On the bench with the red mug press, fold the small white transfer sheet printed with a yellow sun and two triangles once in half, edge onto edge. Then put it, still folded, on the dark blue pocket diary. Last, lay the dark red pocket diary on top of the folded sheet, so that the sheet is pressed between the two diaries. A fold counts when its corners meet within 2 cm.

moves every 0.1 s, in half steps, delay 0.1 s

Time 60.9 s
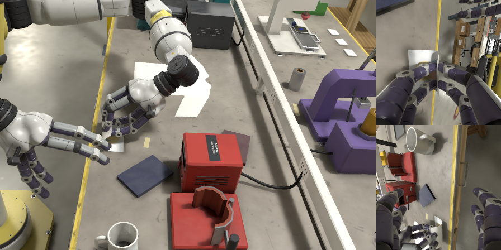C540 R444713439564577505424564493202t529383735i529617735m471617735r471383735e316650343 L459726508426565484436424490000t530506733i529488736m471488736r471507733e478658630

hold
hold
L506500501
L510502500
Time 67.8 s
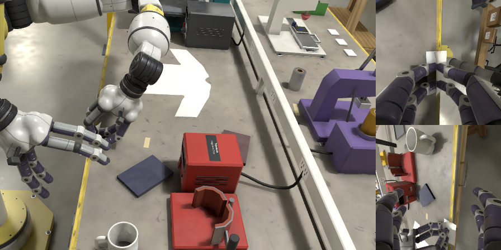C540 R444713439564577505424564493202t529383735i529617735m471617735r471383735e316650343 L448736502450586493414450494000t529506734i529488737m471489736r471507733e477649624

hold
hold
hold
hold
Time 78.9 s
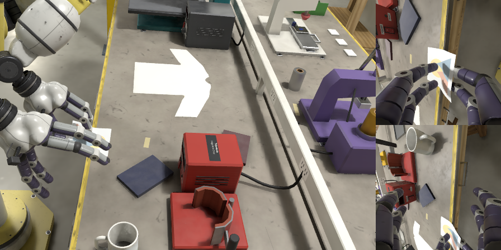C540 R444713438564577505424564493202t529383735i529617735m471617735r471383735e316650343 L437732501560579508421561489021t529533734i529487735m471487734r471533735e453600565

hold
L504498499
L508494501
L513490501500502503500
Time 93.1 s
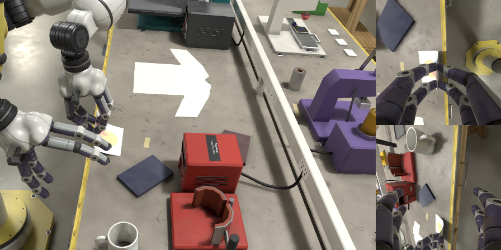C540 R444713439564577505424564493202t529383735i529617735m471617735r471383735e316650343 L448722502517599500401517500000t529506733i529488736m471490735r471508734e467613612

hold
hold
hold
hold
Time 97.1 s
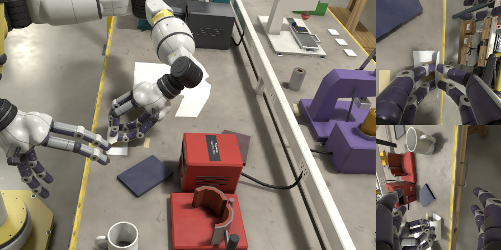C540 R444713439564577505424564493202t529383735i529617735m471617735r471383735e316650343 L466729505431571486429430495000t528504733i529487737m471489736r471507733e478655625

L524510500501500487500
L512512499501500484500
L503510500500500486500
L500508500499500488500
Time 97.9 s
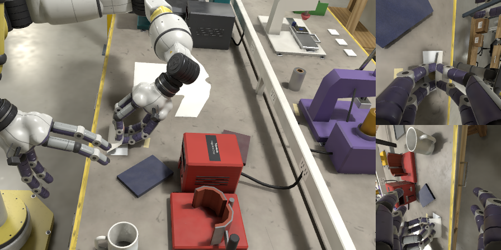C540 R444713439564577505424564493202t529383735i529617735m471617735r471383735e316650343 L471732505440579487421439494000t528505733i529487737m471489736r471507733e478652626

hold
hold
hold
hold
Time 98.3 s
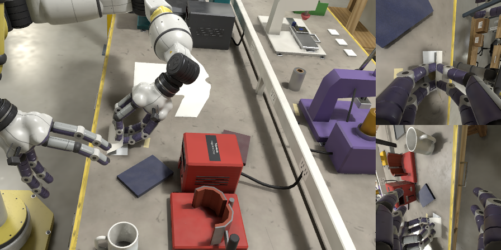C540 R444713439564577505424564493202t529383735i529617735m471617735r471383735e316650343 L471732505441579487421439494000t528505733i529487737m471489736r471507733e478652625

L506504501501500494500e498488501
L510508500499500488500
L507508500501500487500
L503510500499500488500
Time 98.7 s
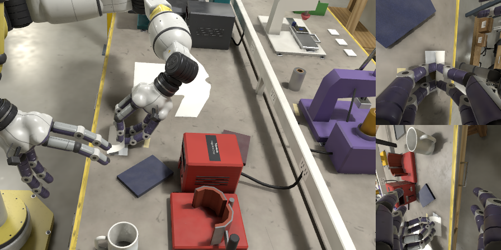C540 R444713438564577505424564493202t529383735i529617735m471617735r471383735e316650343 L472734505444582487418443494000t528505733i529487737m471489736r471507733e478650626

L500508500499500491500
L498508501500500493500
hold
hold
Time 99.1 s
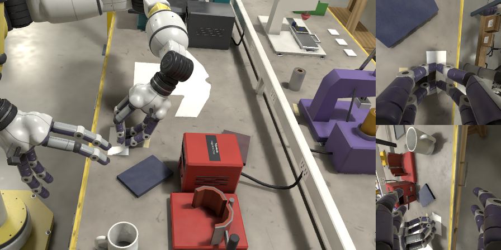C540 R444713439564577505424564493202t529383735i529617735m471617735r471383735e316650342 L472735506449585487415448494000t528505733i529487736m471489736r471508733e477649627

hold
hold
hold
hold
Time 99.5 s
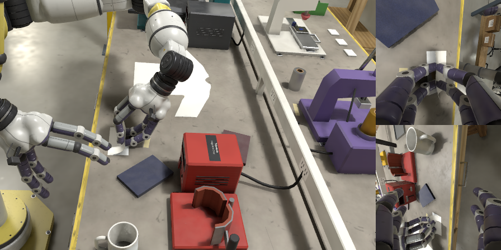C540 R444713439564577505424564493202t529383735i529617735m471617735r471383735e316650343 L472735505449585487415448494000t528505733i529487736m471489736r471508733e477649627

hold
hold
hold
hold
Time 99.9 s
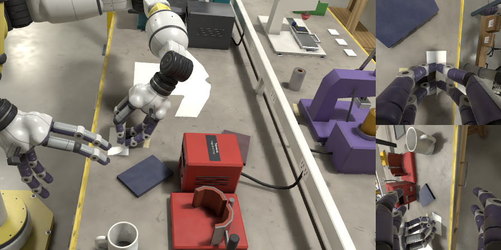C540 R444713439564577505424564493202t529383735i529617735m471617735r471383735e316650343 L472736505449585487415448494000t528505733i529487736m471489736r471508733e477649627

hold
hold
R494508512t500507500i500493500m500493500r500507500
R488520525500500497500t500512500i500488500m500488500r500512500
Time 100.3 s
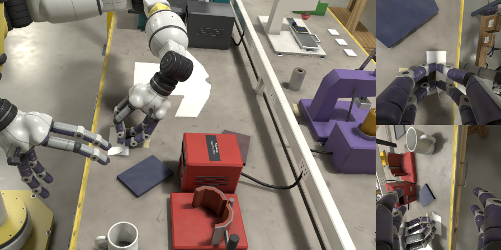C540 R444713439564577505424564493202t529383735i529616735m471616735r471384735e316650343 L472736505449585487415448494000t528505733i529487736m471489736r471508733e477649627

R482530540499500496500t500511500i500489500m500489500r500511500
R478538549499500496500t500508500i500489500m500489500r500511500
R476540556499500496500t500506500i500489500m500489500r500511500
R476542556501500494500t500505500i500489500m500489500r500511500e529522514
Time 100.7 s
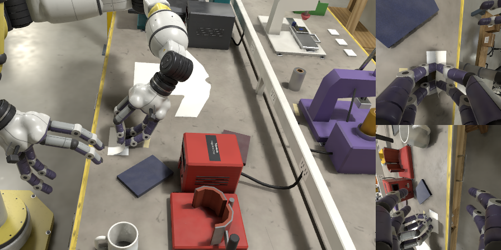C540 R440720447566575505425566493177t529398735i529600735m471600735r471400735e319654344 L472736505449585487415448494000t528505733i529487736m471489736r471508733e477649627

R475540554501500494500t500506500i500489500m500489500r500511500
R476540553499498496500t500507500i500491500m500491500r500509500
R476540553499498496500t500508500i500496500m500496500r500504500
R476542556500498497500t500508500i500497500m500497500r500503500
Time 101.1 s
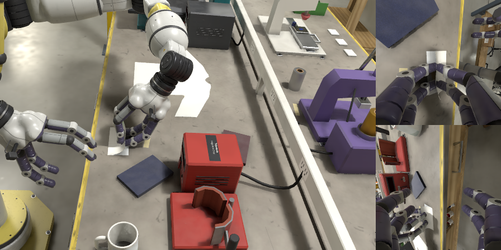C540 R435728459569572505428570493155t529406735i529587735m471587735r471412735e326659347 L472736505449585487415448494000t528505733i529487736m471489736r471508733e477649627

R486538556500500497500t500499500i500495500m500495500r500505500e544526528
R495536559t500507501i500482501m500482501r500518501
R503534564t500501500i500498500m500498500r500502500
R505532563t500512500i500490500m500490500r500510500
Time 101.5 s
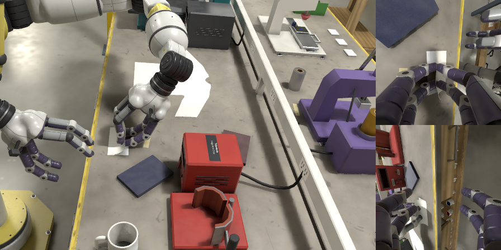C540 R433736472571571505430571494136t529414736i529576736m471576736r471424735e339667356 L472736505449585487415448494000t528505733i529487736m471489736r471508733e477650627

R505532563t500500499i500510499m500510499r500491499e555520547
R506532561 Le500494497
R509530562
R511528558r500496500
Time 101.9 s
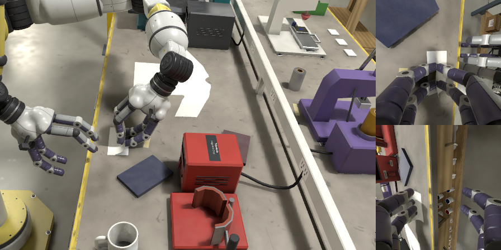C540 R434743486570571505429571494145t529414735i529585735m471585735r471416735e350672367 L472736505449585487415448494000t528505733i529487736m471489736r471508733e477649627

R513526547i500501500m500501500
R515518531e521512527
R509508516 Le503500500
hold
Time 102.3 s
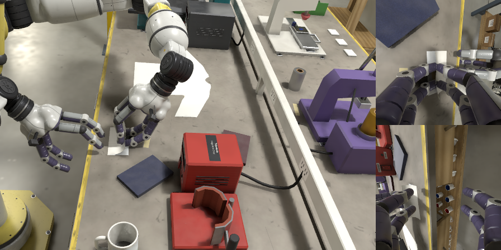C540 R437747493570571505429571493146t529414735i529586735m471586735r471414735e356675373 L472735505449585487415448494000t528505733i529487736m471489736r471508733e477648627

R497506500
hold
hold
hold
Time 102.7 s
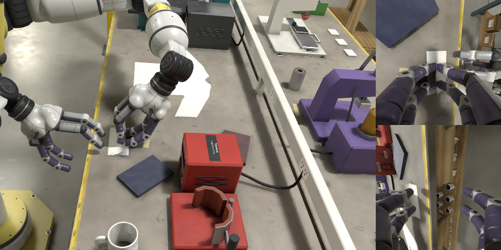C540 R437747493570571505430571493146t529414735i529586735m471586735r471414735e356675373 L472735505449585487415448494000t528505733i529487736m471489736r471508733e477649627

hold
hold
hold
hold
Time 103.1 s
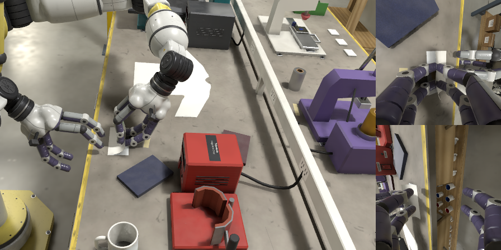C540 R437747493570571506430571493146t529414735i529586735m471586735r471414735e356675373 L472735505449585487415448494000t528505733i529487736m471489736r471508733e477649627

R520510501
R538520502
R539524504
R528518502
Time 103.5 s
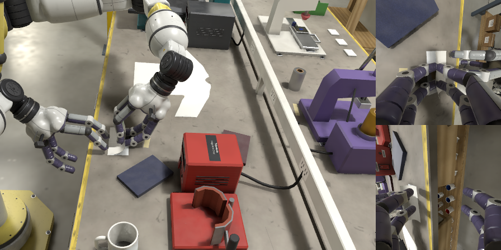C540 R443751494570571505429570493146t529414735i529586735m471586735r471414735e357677375 L472736505449585487415448494000t528505733i529487736m471489736r471508733e477649627

R512514499e501506502
R503516500
R500514500
R500510500
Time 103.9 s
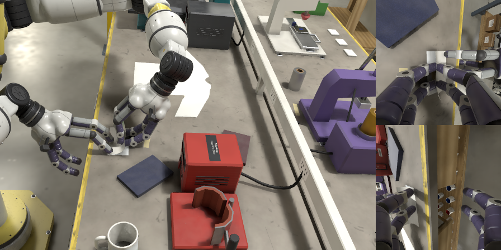C540 R444753494570571505429571494147t529414734i529586735m471586735r471413735e358679376 L472736505449585487415448494000t528505733i529487736m471489736r471508733e477649627

R500510500t500501500
R500508500r500502500
Rt500503500
Rr500503500
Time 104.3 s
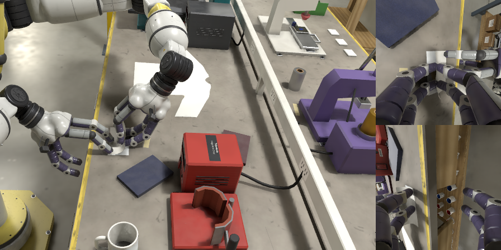C540 R444754494571570506431572494148t529412734i529586735m471586735r471412734e357680375 L472736505449585487415448494000t528505733i529487736m471489736r471508733e477649627

Rr500504501
Rt500504501
R500504500
R498496501t500505501r500505500
R497488502r500505500
R498488511
R498492521t500499500r500499500
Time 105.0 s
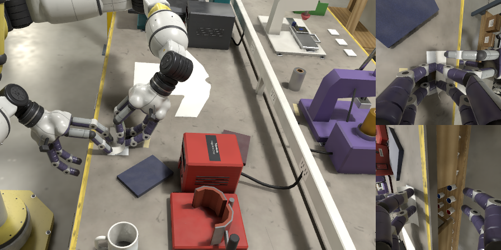C540 R444753494571570506430571494144t529416735i529586735m471586735r471416734e357679375 L472736505449585487415448494000t528505733i529487736m471489736r471508733e477649627

R500498527r500498500e518494522
R500502527t500498499
R499508516r500498500
R499514506t500499500
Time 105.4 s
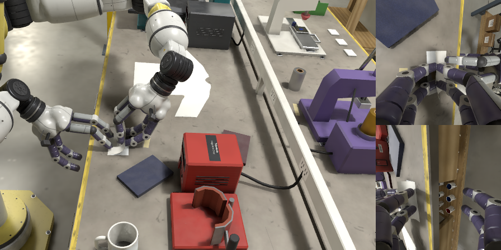C540 R444752499570571506430571493145t529415735i529586735m471586735r471416735e361678380 L472735505449585487415448494000t528505733i529487736m471489736r471508733e477649627

R502514499
R500512500
R499510498
R502506499
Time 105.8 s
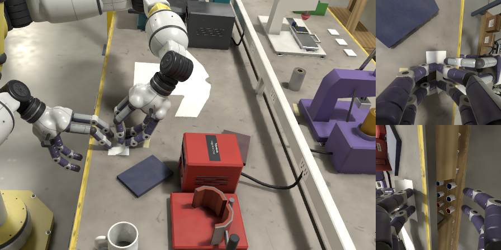C540 R444754500571570505430571494147t529413735i529586735m471586735r471413734e361680380 L472735505449585487415448494000t528505733i529487736m471489736r471508733e477649627

R502496499t500503500r500503501
R501486502
R500486510t500503500r500503501
R496490522t500501500r500501500
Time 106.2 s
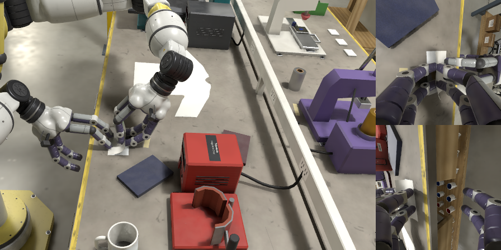C540 R444753500571570506430571493146t529415735i529586735m471586735r471414735e361680380 L472736505449585487415448494000t528505733i529487736m471489736r471508733e477649627

R496498529t500499500r500499500e517494525
R498504526t500499500
R500508514
R499516506
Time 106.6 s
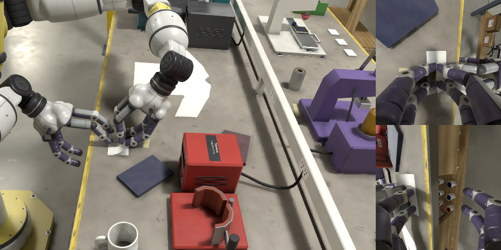C540 R443752505570571505429571493145t529415735i529586735m471586735r471415735e364679385 L472735505449585487415448494000t528505733i529487736m471489736r471508733e477648627

R500512500
R500510500
R500510500r500502500
R500506500r500503500
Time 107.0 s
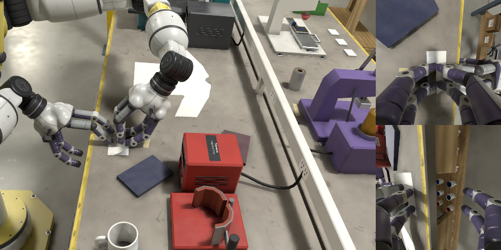C540 R443754505571570505430571494147t530413734i529586735m471586735r471412735e364681385 L472736505449585487415448494000t528505733i529487736m471489736r471508733e477648627

R500496500r500504500
R501486502t500503501
R500484510r500504500
R499490520r500501500
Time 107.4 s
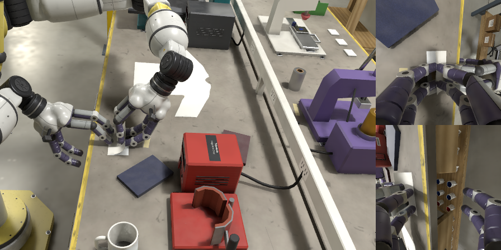C540 R443753505571570506430571494146t530414735i529586735m471586735r471415734e364680385 L472736505449585487415448494000t528505733i529487736m471489736r471508733e477648627

R498498526t500499500r500499500
R498504526e516498523
R499508516
R499512506
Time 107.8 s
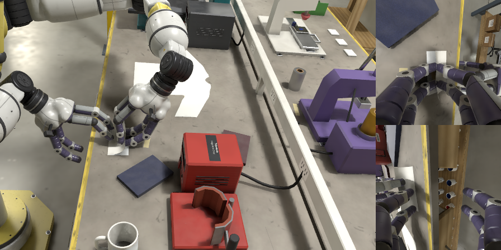C540 R443752510570571506429571493146t530414735i529586735m471586735r471415734e367680389 L472735505449585487415448494000t528505733i529487736m471489736r471508733e477649627

R502510499
R500512500
R500510500
Rt500502500
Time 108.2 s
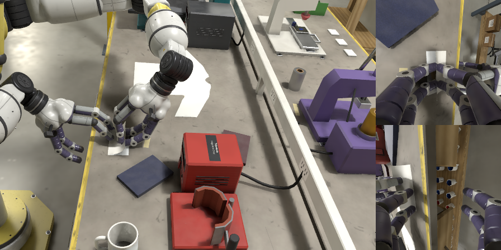C540 R443754511571570505430571494148t530412735i529586735m471586735r471413734e367681390 L472735505449585487415448494000t528505733i529487736m471489736r471508733e477649627

R500496500
R497486500t500503500r500503501
R489478495
R479478491r500501500
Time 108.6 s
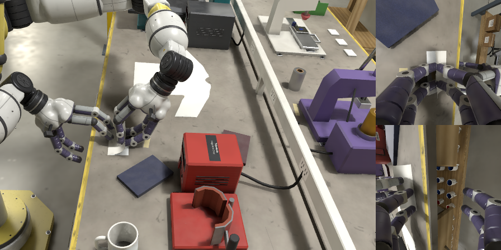C540 R442752511571570505430571493146t530415735i529586735m471586735r471415735e367680389 L472736505449585487415448494000t528505733i529487736m471489736r471508733e477649627

R466478487r500499500
R462484485t500499500e489484481
R475492488
R492498496
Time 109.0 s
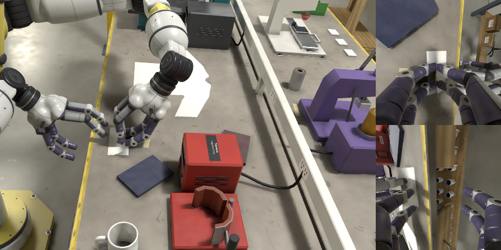C540 R436748508571571506430571493145t530415735i529586735m471586735r471415735e365678386 L472736505449585487415448494000t528505733i529487736m471489736r471508733e477649627

hold
hold
hold
hold
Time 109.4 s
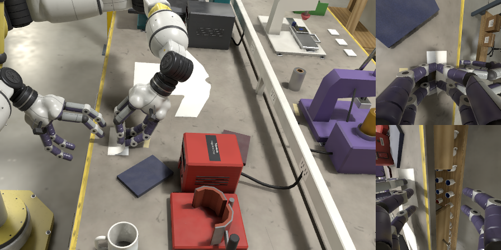C540 R435748508570571506430571493146t530414735i529586735m471586735r471414735e365677386 L472736505449585487415448494000t528505733i529487736m471489736r471508733e477649627

R500500500
hold
hold
hold
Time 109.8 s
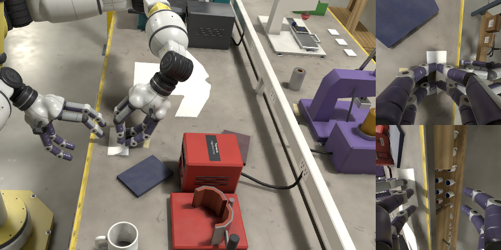C540 R435748508570571506430571493146t530414735i529586735m471586735r471414735e365677386 L472736505449585487415448494000t528505733i529487736m471489736r471508733e477649627

hold
hold
hold
hold
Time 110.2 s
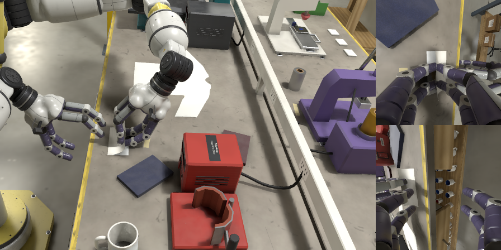C540 R435748508570571506430571493146t530414735i529586735m471586735r471414735e365677386 L472736505449585487415448494000t528505733i529487736m471489736r471508733e477649627

hold
hold
R499500498t500502500i500499500m500499500r500501500
R494498495t500512500i500488500m500488500r500511500 L500498500
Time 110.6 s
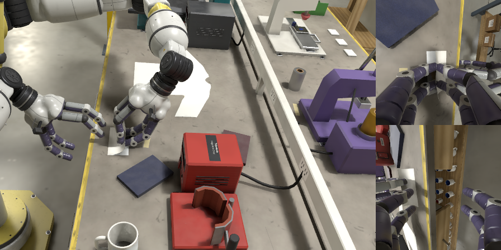C540 R435748508570571506430571493146t530414735i529586735m471586735r471414735e365677386 L472736505449585487415448494000t528505733i529487736m471489736r471508733e477649627

R486496488500500497500t500512500 L498494501
R480494482501500494500t500509500i500488500m500488500r500511500 L494494499
R476494476501500494500t500504500i500488500m500488500r500511500 L489496498
R474494474499500496500t500503500i500488500m500488500r500512500 L482498495
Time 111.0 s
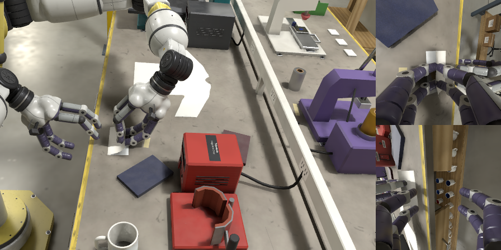C540 R433747505572569506431572494122t530426735i529574735m471574735r471425735e363677383 L472735505449585487415448494000t528505733i529487736m471489736r471508733e477648627

R473494475499500496500t500505500i500488500m500488500r500512500e483494475 L477500494
R473494475499500496500t500509500i500488500m500488500r500512500 L471500493
R474494474499500496500t500511500i500488500m500488500r500512500 L467500491
R476496473499500496500t500512500i500488500m500488500r500512500 L464500491
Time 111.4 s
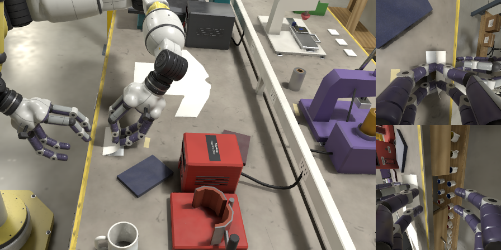C540 R426745499575566507434575494097t530434735i529557735m471557735r471441735e358677376 L466734504449585487415448494000t528505733i529487736m471489736r471508733e477648627

R477494474501500494500t500512500i500488500m500488500r500512500 L461500490
R479494471501502494500t500512500i500488500m500488500r500513500e479498473 L460498489
R481494469501502494500t500512500i500488500m500488500r500513500 L460498489e499494496
R483496465498502494500t500512500i500495500m500495500r500506500 L463500492
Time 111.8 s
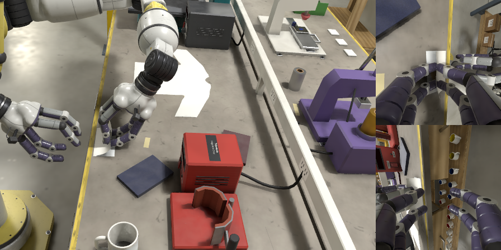C540 R422744493578563507438578494067t530450735i529543735m471543735r471457735e353678369 L458735502450586487414449493000t528505733i529488736m471489736r471508733e477648627

R484492467498500494500t500512500i500495500m500495500r500505500 L465496493
R486500476499500496500t500505499i500491498m500491498r500510498 L471502496501500494500
R491500484t500504500i500497500m500497500r500503500 L477504494502500489500
R496500491t500506499i500492498m500492498r500508498 L482500495503500480500
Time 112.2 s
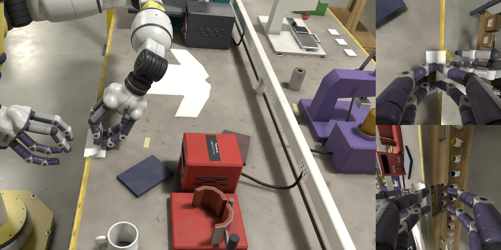C540 R419743488580560507441580494048t530462734i529536734m471536734r471464735e348678365 L452735500451586488414450493000t528505733i529488736m471489736r471508733e477646627

Rt500513496i500485495m500485495r500515495 L486500498505500472500
Rt500500501i500503501m500503501r500497501 L489498498506498467500e488444486
Rr500492502 L489500498506498467500
Rt500493502r500489503 L489500498506498467500i500539479
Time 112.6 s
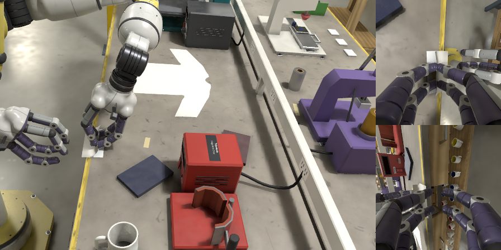C540 R418743486580559507441580494028t530471732i529525731m471525731r471475732e347678364 L449735500467594491406466490000t528506734i529488736m471489736r471508733e475638624

L490500500507498465500
L490502500509498467500
L490502500509496467500e482440449
L492504499510496469500
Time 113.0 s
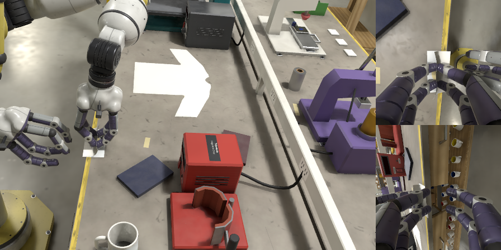C540 R418743486580559507441580494046t530464734i529535735m471535735r471465734e347678364 L448736500491599495401490487000t529506734i529488736m471489735r471508734e473627618

L492506499509498471500
R500498500500500497500 L493508497509498474500
L496508501508498480500
R500500500500500500500 L498508501506498488500
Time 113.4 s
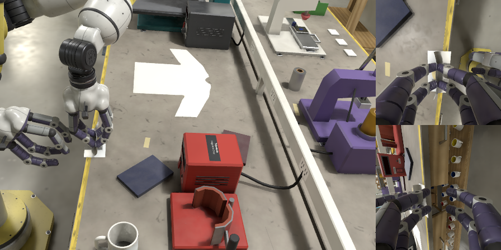C540 R418742487581559507442581494046t530464734i529535735m471535735r471465734e347679364 L447736499514599500402514485000t529506734i529488736m471490735r471509734e469615605

hold
hold
hold
L500500500
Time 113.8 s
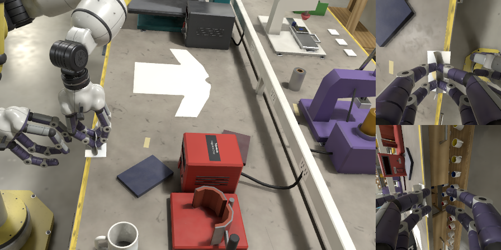C540 R418742487581559507441581494046t530464734i529535735m471535735r471465734e347679364 L447736500517599501403517484000t529506734i529488736m471490735r471509734e468614604

L498496501
L496496501503504500500
L492498499502508499500
L489500498500510500500
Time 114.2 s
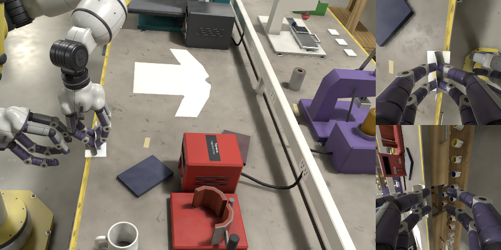C540 R418742487581559507441581494046t530464734i529535735m471535735r471465734e347679364 L447735500517599502402517486000t529506734i529488736m471490735r471509734e468614603

L489500498500508500500
L493502500500506500500
L494504499500506500500
L497506500
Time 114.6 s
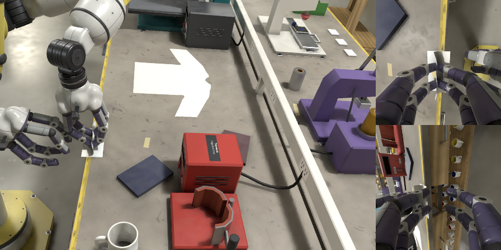C540 R418742487581559507441581494046t530464734i529535735m471535735r471465734e347679364 L445735499517599501402517491000t528506734i529488736m471490735r471509734e468614603

L500506500e498496494
L500506500
hold
hold
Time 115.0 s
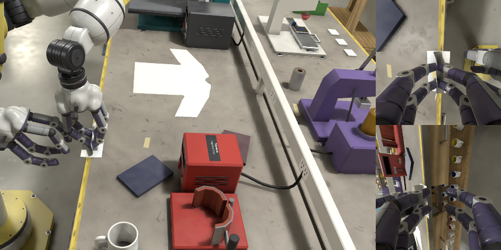C540 R418742487581559507441581494046t530464734i529535735m471535735r471465734e347678364 L445736499517599500402517492000t528506734i529488736m471490735r471509734e468614603

hold
Lt501501498i500504496m500503497r500500498
Li500494500m500494500r500501499
hold
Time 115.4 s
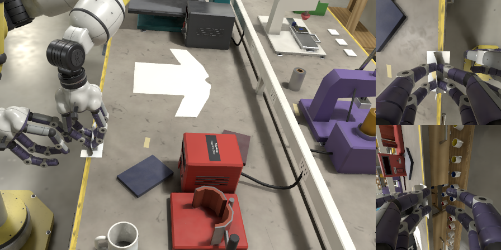C540 R418742487581559507441581494046t530464734i529535735m471535735r471465734e347679364 L445736499517599500402517492000t528508734i529486736m471488735r471511734e468614603

Li500494499m500494499
Rr500498500 L498502501502500499500i500494499m500494499r500499499
Rr500497501 Li500494499m500493500
Li500492501m500491501
